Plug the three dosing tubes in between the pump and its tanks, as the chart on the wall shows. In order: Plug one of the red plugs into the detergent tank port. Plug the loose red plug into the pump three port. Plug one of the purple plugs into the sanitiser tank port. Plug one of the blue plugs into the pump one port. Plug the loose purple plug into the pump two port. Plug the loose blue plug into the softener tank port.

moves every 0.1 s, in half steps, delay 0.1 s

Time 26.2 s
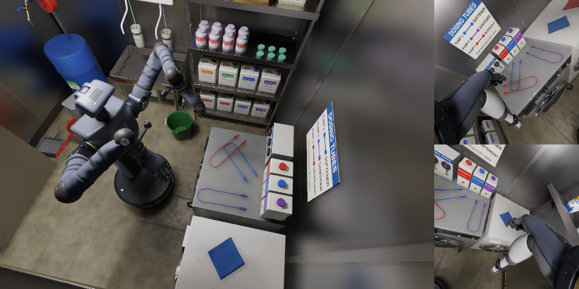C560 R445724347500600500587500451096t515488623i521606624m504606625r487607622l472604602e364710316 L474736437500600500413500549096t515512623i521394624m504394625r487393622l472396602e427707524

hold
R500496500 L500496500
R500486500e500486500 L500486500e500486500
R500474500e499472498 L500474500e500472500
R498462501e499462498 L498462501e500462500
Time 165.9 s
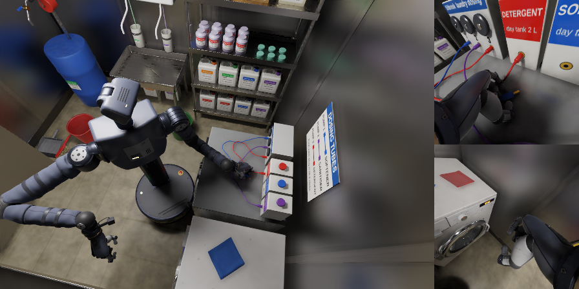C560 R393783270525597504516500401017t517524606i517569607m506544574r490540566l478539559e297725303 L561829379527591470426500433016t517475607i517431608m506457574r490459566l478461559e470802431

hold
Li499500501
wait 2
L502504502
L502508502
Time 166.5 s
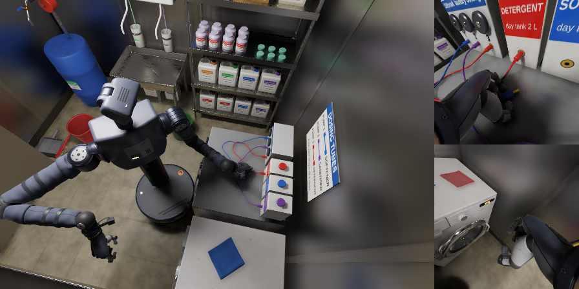C560 R392783270525597504516500401017t517524606i517569607m506544574r490540566l478539559e297725303 L561830379528591470426500433016t517475607i517431608m506457574r490459566l478461559e470802431

L500500500i500499500
L500500500
hold
hold
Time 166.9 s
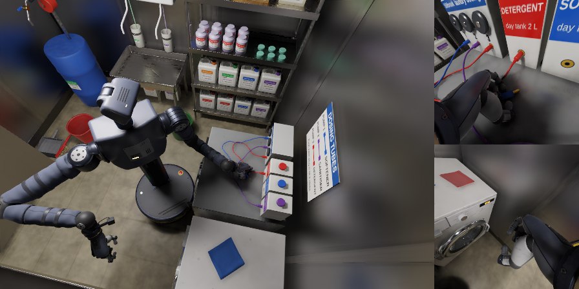C560 R393783270525597504516500401017t517524606i517569607m506544574r490540566l478539559e297725303 L561830379527591470426500433016t517475607i517431608m506457574r490459566l478461559e470802431

Li499500500
hold
Lt500498500i500502500
Lt500495500i501505500
Li501505500
Li501505500
Lt500498500i500505500
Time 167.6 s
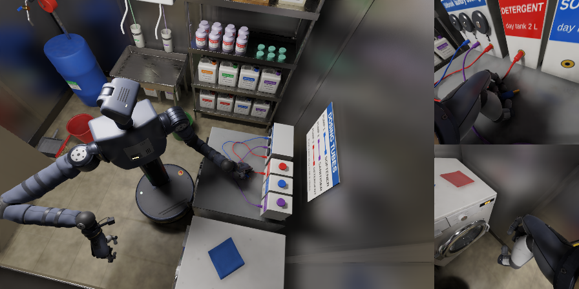C560 R393783270525597504516500401017t517524606i517569607m506544574r490540566l478539559e297725303 L561830379527591470426500433010t518471607i518435608m506457574r490459566l478461559e470802431

Li500505500
Lt500498500i500505500
Lt500497500i501506500
Lt500496500i501506500
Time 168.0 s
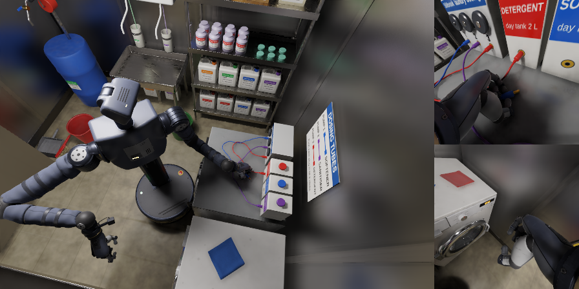C560 R393783270525597504516500401017t517524606i517569607m506544574r490540566l478539559e297725303 L561830379527591470426500433005t518469607i518440608m506457574r490459566l478461559e470802431

Lt500499499i500502499
Lt501488494i502512493m500500498r500500498l501500499
L502502500t502479487i504520485m500500497r500500497l501500497
Lt503475484i505523482m500500497
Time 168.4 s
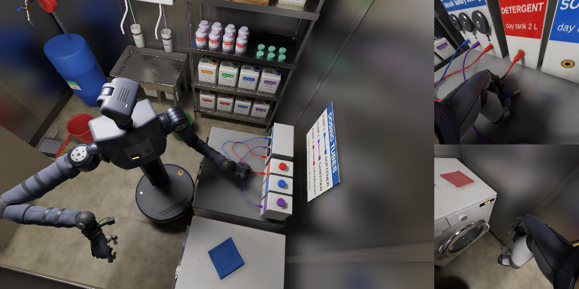C560 R393783270525597504516500401017t517524606i517569607m506544574r490540566l478539559e297725303 L561830379527591470426500433002t517467606i518443608m506457573r490459565l479461559e470802431

Lt503478487i505521485m500500497r500500497
Lt502483491i503517490m500500497r500500497l501500498
L500500500t502487494i502513493m500500497l500500498
Lt501489494i502512493m500500497r500500497l500500498
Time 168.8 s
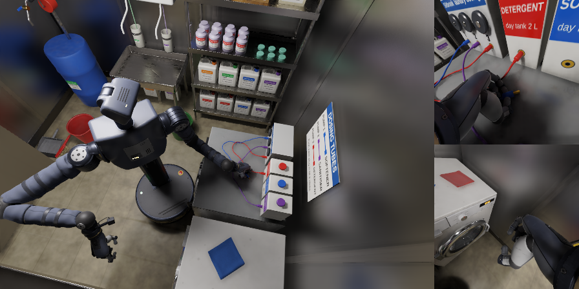C560 R393783270525597504516500401017t517524606i517569607m506544574r490540566l478539559e297725303 L561830379527591470426500433001t517466606i519443608m506457569r491459562l479460556e470802430

Lt502488494m500500497l500500498
Lm500500497r499500497l500499498
Lt503486493i498514492m500500497l500499498
Lt503484491i497514491m500499498r500499498l500499498
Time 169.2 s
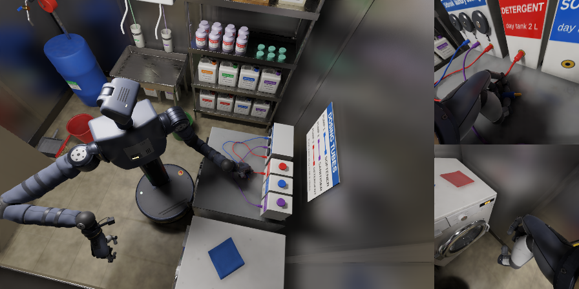C560 R392783270525597504516500401017t517524606i517569607m506544574r490540566l478539559e297725303 L561830379527591470426500433001t516466606i524444608m506457565r490460559l479460553e470802430

Li498515491m500499498r500499498
Lt502488494i501513493l500499499
Lm500499499r500499499
L496492500t502487493i501514492
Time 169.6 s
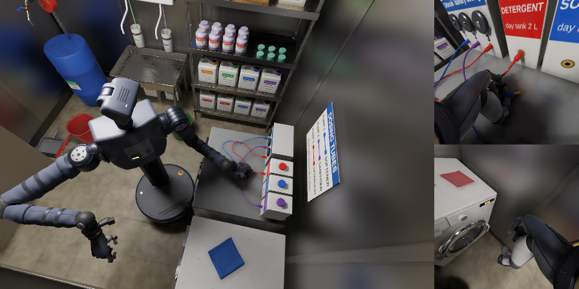C560 R393783270525597504516500401017t517524606i517569607m506544574r490540566l478539559e297725303 L561830379527591470426500433002t517466606i522443608m506456563r490459557l478459551e470802430

L492478498500498502500r500498499
L490462495498492504500t503484491i500516490
L489454489496484506500t503488494i502513493e519502473
L493454476494476508500e532500460
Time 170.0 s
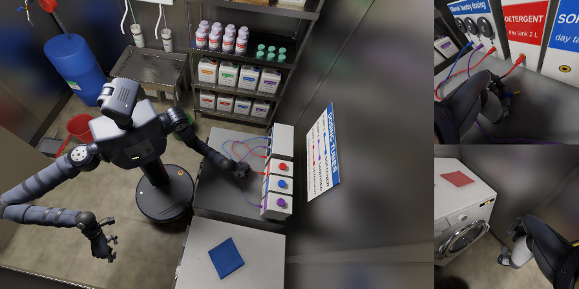C560 R393783270525597504516500401017t517524606i517569607m506544574r490540566l478539559e297725303 L559824379527592470429498430002t516466606i518443608m506455562r490457556l478458551e470803429

L496460464491470511500t503485492i503515491e541498444
L502470456487466513500t503483490i504517488e538498422
L507482450487460515500t503484491i504517489e531494404
L511492445487460513500t503486493i503514491l500499499e527488402
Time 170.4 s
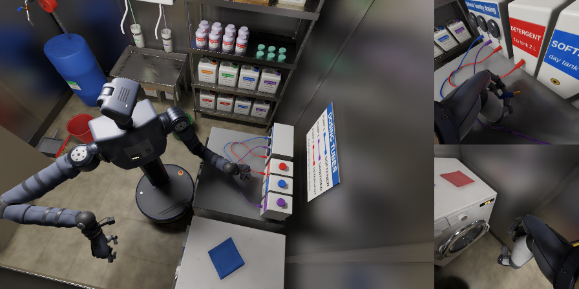C560 R393783270525597504516500401017t517524606i517569607m506544574r490540566l478539559e297725303 L559817370527591469448486415002t516466606i519443608m506455562r490457556l478458551e477803417

L517498447489462511500t503488494i503513493e523484413
L523506453488468509500
L528512454490474507500t502488494
L528516464494482502500
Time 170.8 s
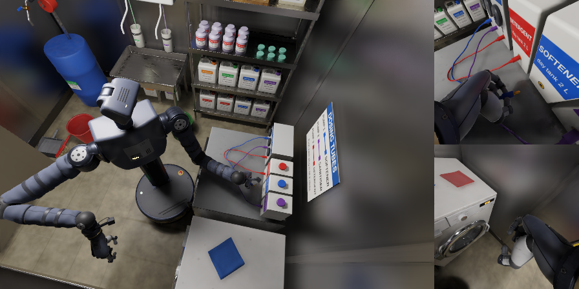C560 R393783270525597504516500401017t517524606i517569607m506544574r490540566l478539559e297725303 L563817359528590468474475407002t517466606i518443609m506455562r490457556l478457550e483799397

L525516479496490500500
L515512489l500501501
L506504498498498500500
hold
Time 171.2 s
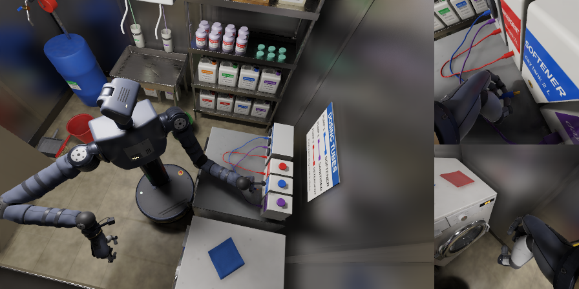C560 R393783270525597504516500401017t517524606i517569607m506544574r490540566l478539559e297725303 L568820354530590468481472406002t516466606i518443609m506455562r490457556l478458551e486796390

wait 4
L500500500
hold
hold
L504498500500498500500
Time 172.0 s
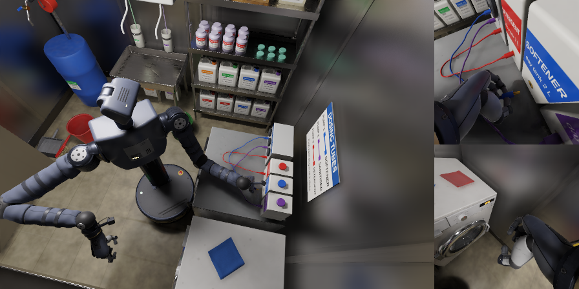C560 R393783270525597504516500401017t517524606i517569607m506544574r490540566l478539559e297725303 L568820355530590467481472406002t516466606i518443609m506455562r490457556l478458551e486796390

L510498499500496500500
L514500501500494500500
L514498501500492500500
hold
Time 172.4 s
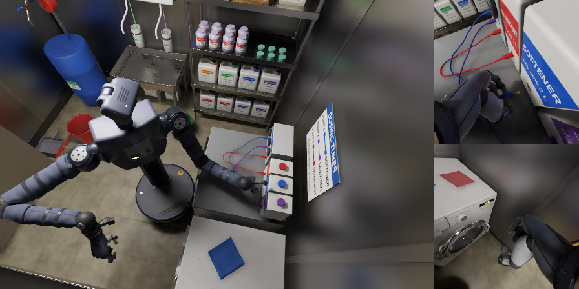C560 R393783270525597504516500401017t517524606i517569607m506544574r490540566l478539559e297725303 L570820355531590468485472405002t516466606i518443609m506455562r490457556l478458551e487795389

L502500500
hold
hold
hold
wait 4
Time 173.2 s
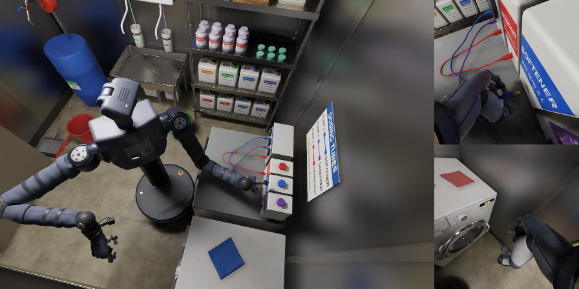C560 R393783270525597504516500401017t517524606i517569607m506544574r490540566l478539559e297725303 L570820355531590469486472405002t516466606i518443609m506455562r490457556l478458551e488795388

hold
hold
hold
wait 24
L508498500500494502500
